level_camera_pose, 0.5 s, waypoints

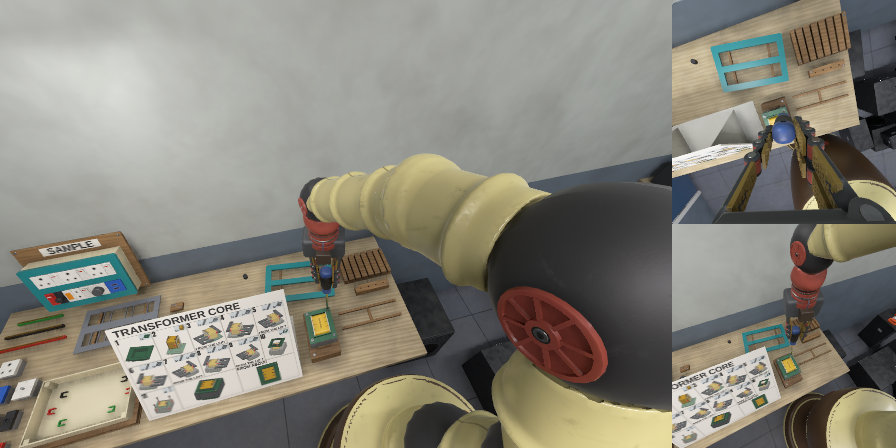R -25 638 376, 0 100 0, 100 0 0, 31. Base. Camera 1684, 0 75 66, 100 0 0
R494659344500600500600500500031 B500500500

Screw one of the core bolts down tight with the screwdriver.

R494660343500600500600500499025
